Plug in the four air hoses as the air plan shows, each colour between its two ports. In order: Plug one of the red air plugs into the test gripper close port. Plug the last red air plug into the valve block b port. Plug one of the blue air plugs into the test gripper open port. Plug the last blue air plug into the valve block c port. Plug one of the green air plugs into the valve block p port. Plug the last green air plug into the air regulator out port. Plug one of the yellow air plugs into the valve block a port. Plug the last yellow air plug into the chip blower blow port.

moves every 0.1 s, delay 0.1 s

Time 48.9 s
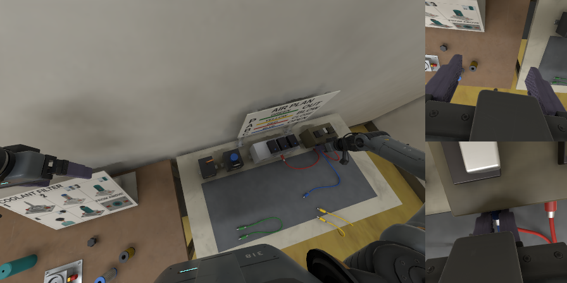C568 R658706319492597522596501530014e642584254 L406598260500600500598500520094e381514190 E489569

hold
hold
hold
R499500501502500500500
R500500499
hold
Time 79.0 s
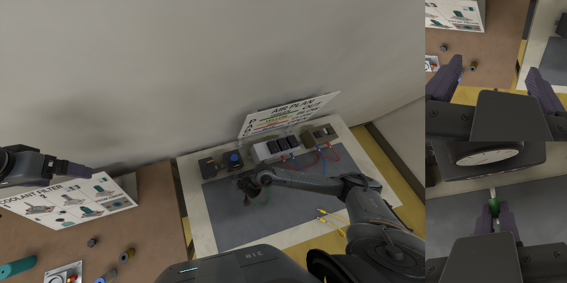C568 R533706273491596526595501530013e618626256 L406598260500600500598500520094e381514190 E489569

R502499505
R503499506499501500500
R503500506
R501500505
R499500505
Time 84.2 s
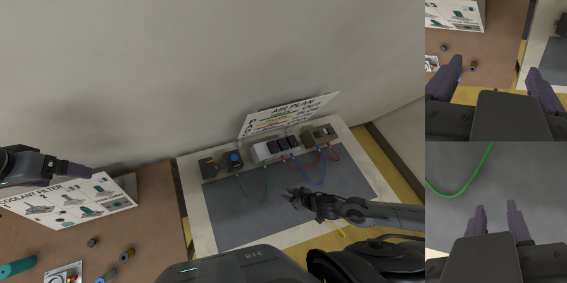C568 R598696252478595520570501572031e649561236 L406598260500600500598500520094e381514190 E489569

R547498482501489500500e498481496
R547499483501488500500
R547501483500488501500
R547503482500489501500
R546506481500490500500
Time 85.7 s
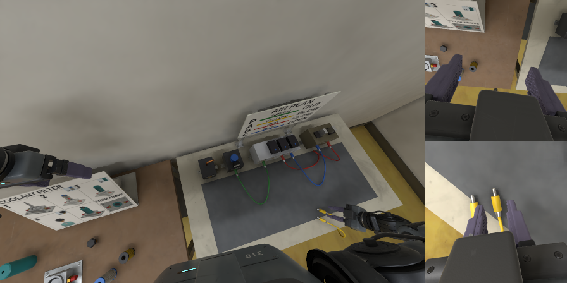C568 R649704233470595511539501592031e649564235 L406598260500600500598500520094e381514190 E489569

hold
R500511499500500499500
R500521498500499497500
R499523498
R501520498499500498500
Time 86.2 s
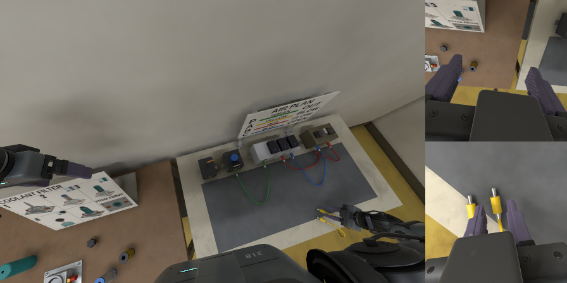C568 R649711232472595511538500592031e650571234 L406598260500600500598500520094e381514190 E489569

R501516498
R500511499
R500506500
hold
hold
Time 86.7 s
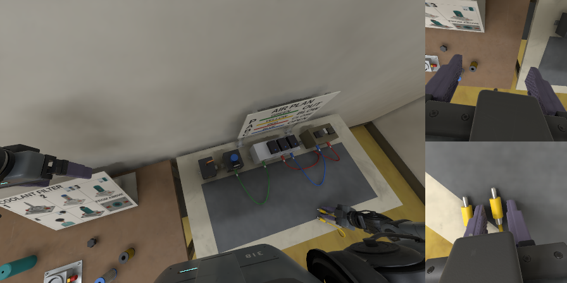C568 R649716232473596510538501592032e649575234 L406598260500600500598500520094e381514190 E489569

R500501500500500500469
hold
hold
hold
hold
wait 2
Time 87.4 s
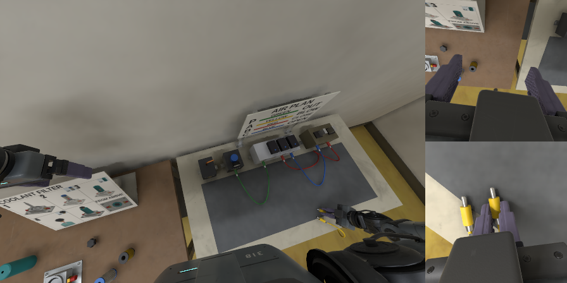C568 R649716232473596510538501592013e649575234 L406598260500600500598500520094e381514190 E489569

hold
R498486500
R496472503500501500500
R488466513500506500500
R474469521500511500500
R465479527500514500500
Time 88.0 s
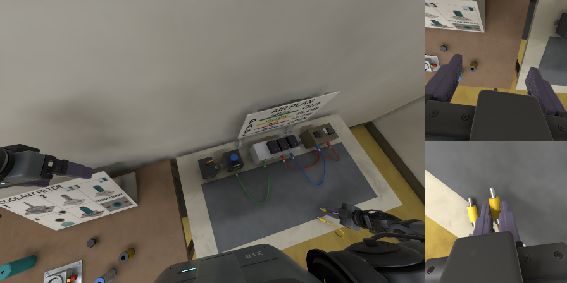C568 R645704236475596512544500590013e649561235 L406598260500600500598500520094e381514190 E489569

R462490531500515501500
R461495532500516501500
R461496532500517500500
R462496533500516500500
R461496534500516500500
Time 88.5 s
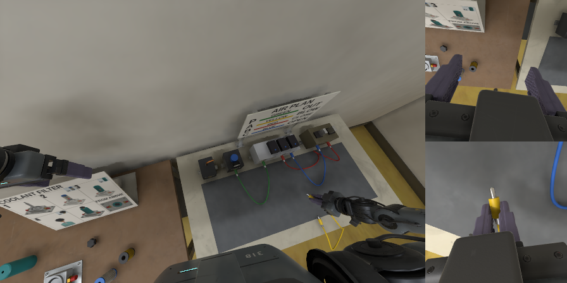C568 R624699252479596519569501572013e649558235 L406598260500600500598500520094e381514190 E489569

R461497533500516500500
R460498532499516500500
R460499532499517500500
R460500534500516500500
R465505535500515500500
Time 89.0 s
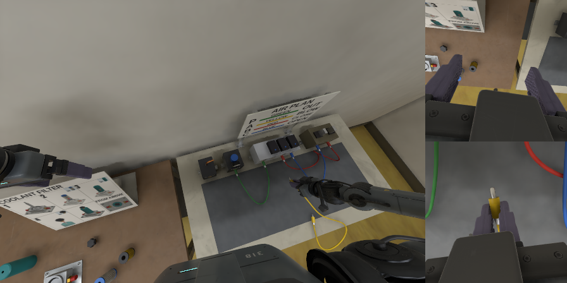C568 R601698270486596524589501546013e649569237 L406598260500600500598500520094e381514190 E489569

R472509536500514500500
R480513533500509500500
R488515527500505500500
R493514520
R496512514
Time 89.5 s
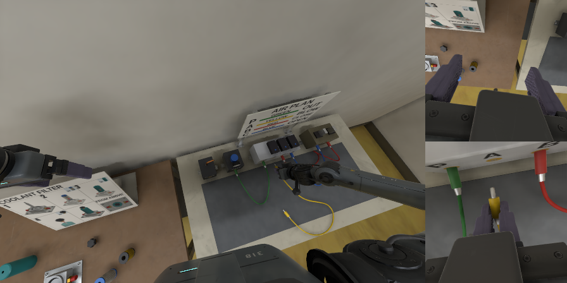C568 R589704288491596526596501530014e646587242 L406598260500600500598500520094e381514190 E489569

R498507507
hold
hold
R500500501
R501499503
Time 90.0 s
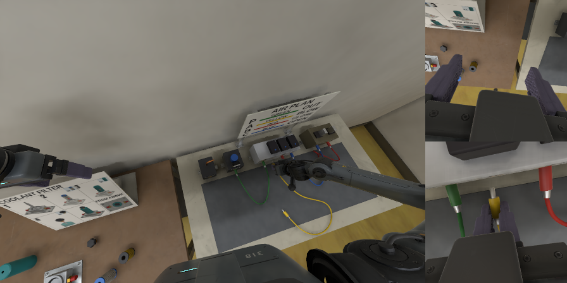C568 R588707290491596526595501530013e645590243 L406598260500600500598500520094e381514190 E489569

R502498504500501499500
R504498505
R503499505
R502499505499500500500
R500499505
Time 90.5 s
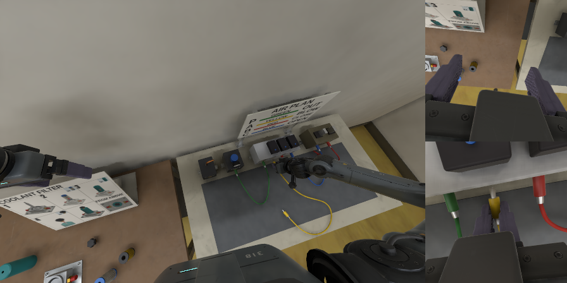C568 R589706293492596526596500529013e645590244 L406598260500600500598500520094e381514190 E489569

R498500505
R498500505
R498500505
R499500506
R499500507
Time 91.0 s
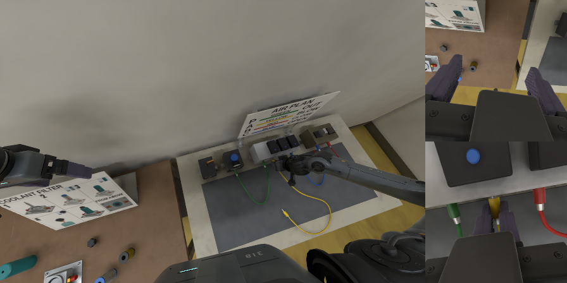C568 R588706295492596525596501529013e644591245 L406598260500600500598500520094e381514190 E489569

R498500508
R498500508
R498500510
R497499511
R497499513
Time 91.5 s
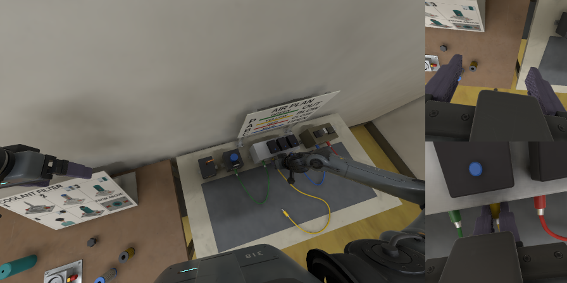C568 R588706297492597524596500529013e643593246 L406598260500600500598500520094e381514190 E489569

R496499514
R499499502500500500500
R500499502502500501500
hold
R499499503
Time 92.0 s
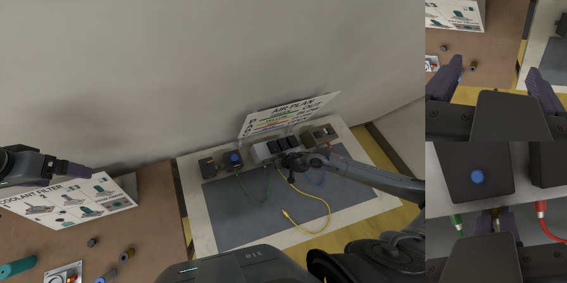C568 R588706297492597524596501530013e643593246 L406598260500600500598500520094e381514190 E489569

hold
hold
R500499501502501500500
R501499500
R501499499
hold
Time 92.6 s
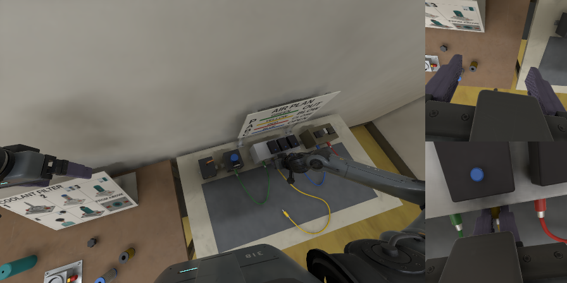C568 R588706297492596526596500529013e643592245 L406598260500600500598500520094e381514190 E489569

hold
R501499499500500500518
hold
hold
hold
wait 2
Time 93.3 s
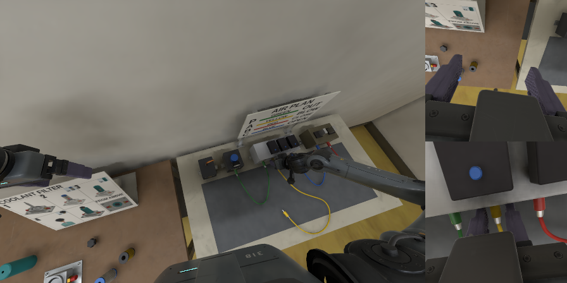C568 R588706297492596526596500529031e643592245 L406598260500600500598500520094e381514190 E489569

R500494496
R501483490
R504477479500498500500
R506479465501496500500
R507486455501494501500
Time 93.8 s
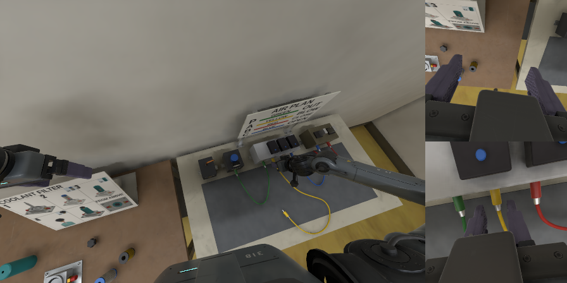C568 R589698290491596526595500531031e647581241 L406598260500600500598500520094e381514190 E489569

R506494451501492501500
R505498451501492501500
R506500450501492501500
R507500449501491501500
R507500449501491501500
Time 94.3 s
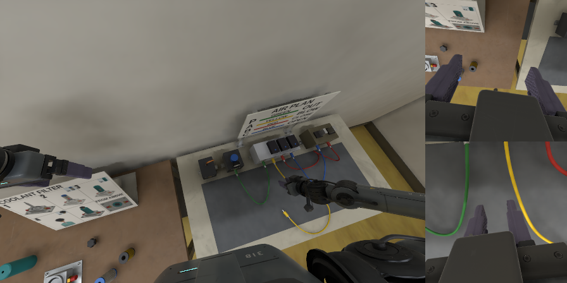C568 R593696263486596526589501545031e649567237 L406598260500600500598500520094e381514190 E489569

R507502451502492500500
R505506452502492501500
R504510456501493501500
R504513463501494500500
R504514471501496500500
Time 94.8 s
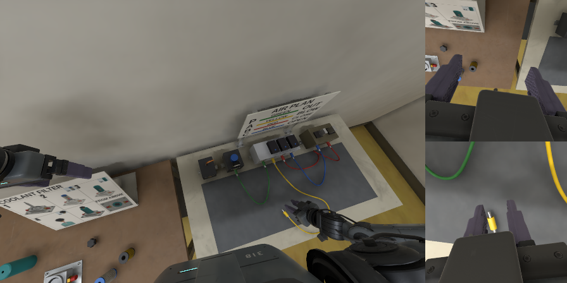C568 R597699236481595525582501558031e650571235 L406598260500600500598500520094e381514190 E489569

R503513478500498501500
R502509487500499500500
R501504495
R500501499
hold
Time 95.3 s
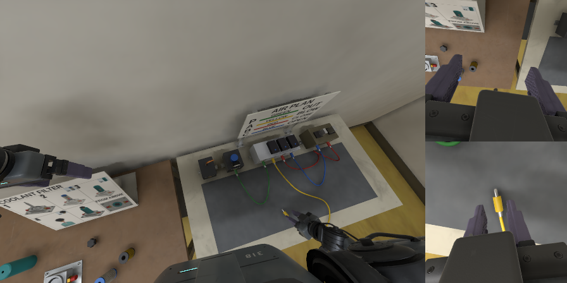C568 R598704228480595525580500560031e650577233 L406598260500600500598500520094e381514190 E489569

hold
R501511500499499500500
R502522500498499499500
R501524499
R501520499499500499500
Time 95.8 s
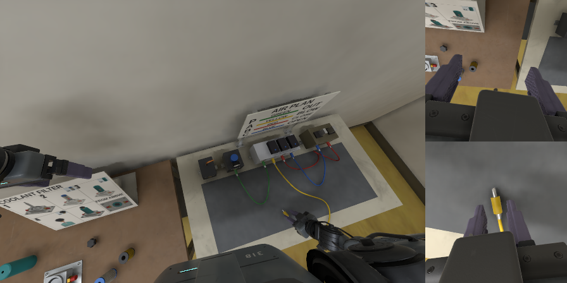C568 R599711228481595524579501561031e649582232 L406598260500600500598500520094e381514190 E489569

R500515499
R500511500
R500506500
hold
R500501500
R500501500500500500469
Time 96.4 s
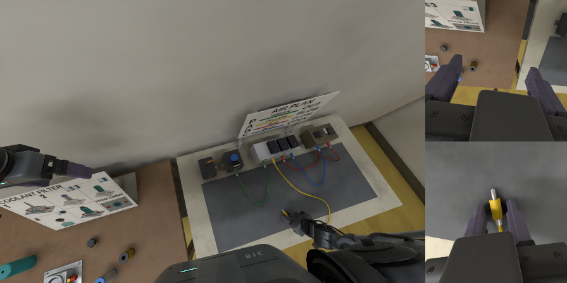C568 R598716228481596523579501561031e648587231 L406598260500600500598500520094e381514190 E489569

hold
hold
hold
hold
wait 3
R499487501
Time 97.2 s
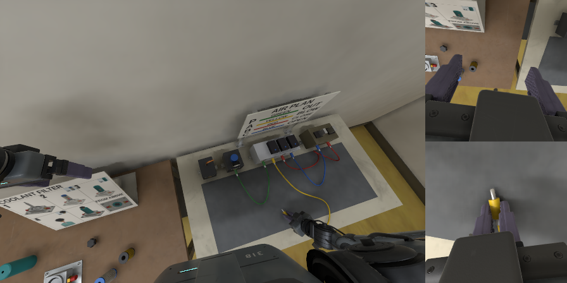C568 R598716228481596523579501561014e648587231 L406598260500600500598500520094e381514190 E489569

R496472502
R483466506500501500500
R467469510500503500500
R456480512500505500500
R452491512500505500500
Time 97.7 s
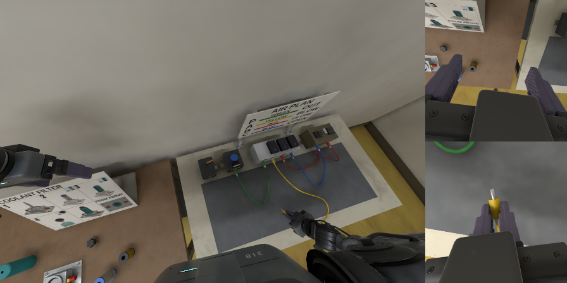C568 R588702231482596523581501558014e649581233 L406598260500600500598500520094e381514190 E489569

R450496512499505500500
R450496512499505500500
R450497513500505500500e485548499
R449498512500506500500
R448497514500506500500
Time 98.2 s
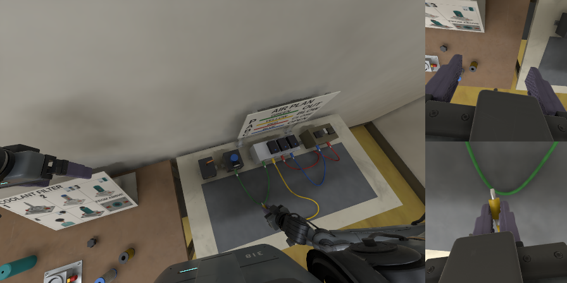C568 R560699237485596524587501550014e642605231 L406598260500600500598500520094e381514190 E489569

R452497514500505500500
R461498511500504500500
R470499508500504499500
R474499507500503499500e456541515
R473499504500503501500e454532534
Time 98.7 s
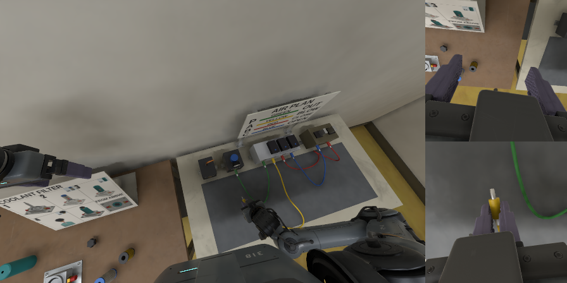C568 R538697243487596525591501542014e622632232 L406597260500600500598500520094e381514190 E489569

R476499501499502502500e458514555
R488500502500501500500e467496569
R500501507501501497500e475487561
R499500506e481490538
R494500502500501499500e484496522
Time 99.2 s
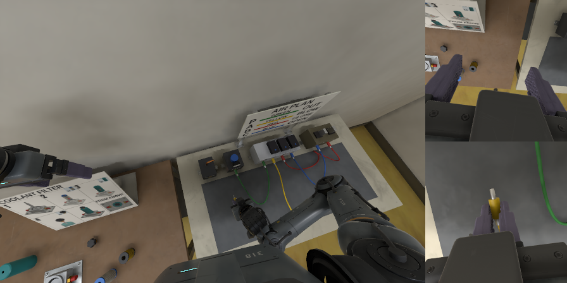C568 R529698245488596526592501540014e604633260 L406598260500600500598500520094e381514190 E489569

R492500501e486498515
R492499503500501500500e489499510
R492499502e492500507
R491499502500501500500e492501505
R491499502500502500500e494501504
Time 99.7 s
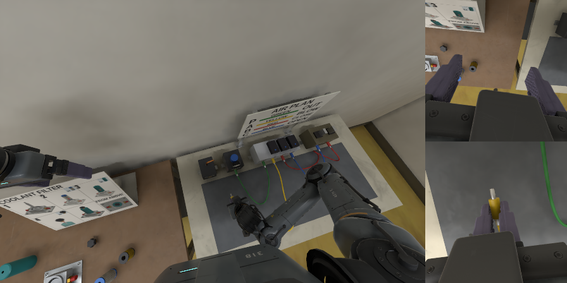C568 R525697245488596526592501539014e598632266 L406598260500600500598500520094e381514190 E489569

R489499502
R475500507499503500500e487511494
R459501513499504500500e482520482
R454505518500504500500e482526469
R459509524500504500500e482526462
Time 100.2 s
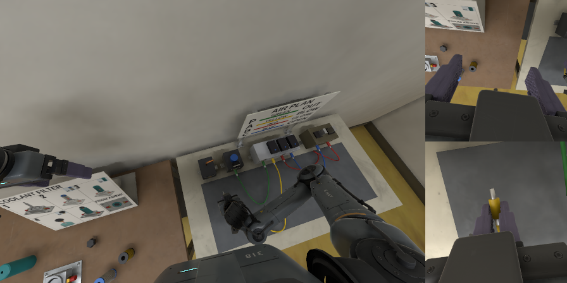C568 R510697250490596525594501533014e590640259 L406597260500600500598500520094e381514190 E489569

R470513525500503501500
R480515525
R489515521501501500500
R494514517
R497508511
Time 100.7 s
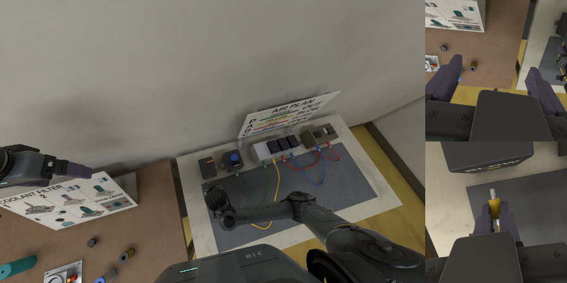C568 R497705262492596525596501529014e582651236 L406598260500600500598500520094e381514190 E489569

hold
hold
hold
hold
hold
